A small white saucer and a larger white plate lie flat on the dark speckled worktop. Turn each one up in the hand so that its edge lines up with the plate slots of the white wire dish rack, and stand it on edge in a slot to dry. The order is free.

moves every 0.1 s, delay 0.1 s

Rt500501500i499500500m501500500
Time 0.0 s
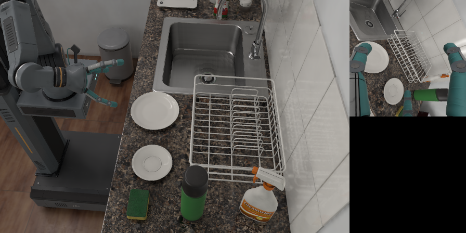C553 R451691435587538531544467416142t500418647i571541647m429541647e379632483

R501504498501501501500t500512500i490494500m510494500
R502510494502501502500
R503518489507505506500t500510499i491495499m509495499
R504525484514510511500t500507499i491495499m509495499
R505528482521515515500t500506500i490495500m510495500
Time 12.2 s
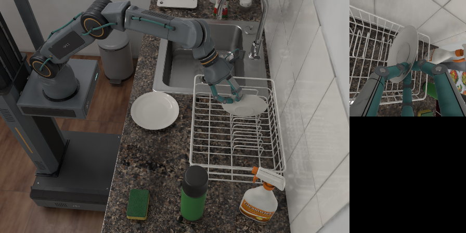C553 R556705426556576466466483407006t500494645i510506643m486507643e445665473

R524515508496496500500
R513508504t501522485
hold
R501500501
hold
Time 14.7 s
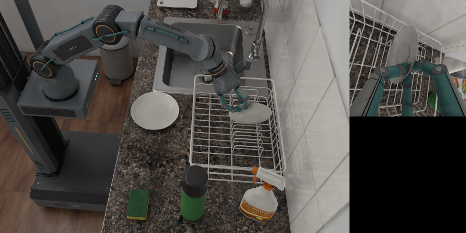C553 R560723430557574465468481407006t500495645i511507643m486507643e449669475

R499528504
R499522503
R499516502
R499510501
R498506500
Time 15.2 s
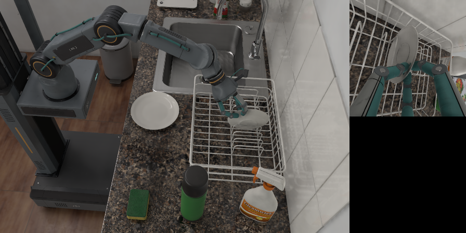C553 R560731431557574465468481407006t500495645i511507643m486507643e450670475

hold
hold
R499499500
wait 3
Rt500518488i497493497m502495498
Rt500506496i500496499m500497499
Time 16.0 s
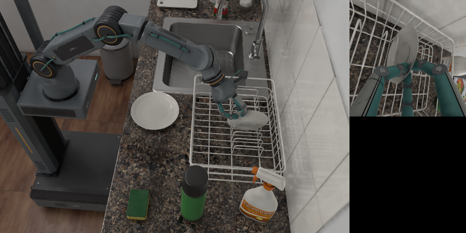C553 R560732431557574465468481407006t500495645i511507643m486507643e450670475

R499499500t500499500i501500500m499500500
Rt500496500i503501500m497501500
Rt500495500i505502500m495502501
Rt500475500i519509503m481511503
Rt500473501i523512503m481512503
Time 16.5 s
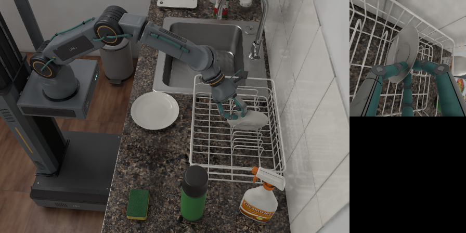C553 R560732431557574465468481407024t500484646i517511644m479511644e450670475

Ri517509503m487508503
Ri506503501m497502501
Ri499499501m502499501
Rm502499500
Ri499499500
hold
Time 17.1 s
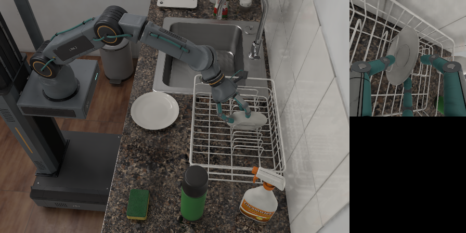C553 R560732431557574465468481407056t500464646i531518647m469518646e450670475

hold
R498498501
R496495502
R493490504
R486480508
R478472511501500500500
R467468514503501500500
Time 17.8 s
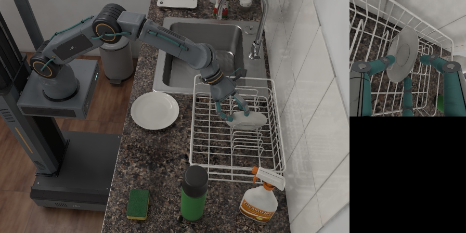C553 R557729432557574465468481407056t500464646i531518646m469518646e446665477

R456469516506503499500
R444478515511506498500
R435487514516509496500
R429496512521512496500
R426502511523513496500
